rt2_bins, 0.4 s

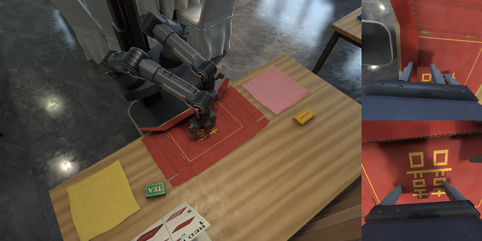R 610 -34 795, 1 0 -100, 0 100 0, 110. L 519 71 817, 8 0 -100, 100 -1 8, 46. Base. Camera 1035 -358 1706, -49 25 -83, 56 83 -8

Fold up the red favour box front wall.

0 128 128 128 128 128 128 0 128 128 128 128 128 128 152 128 128 128
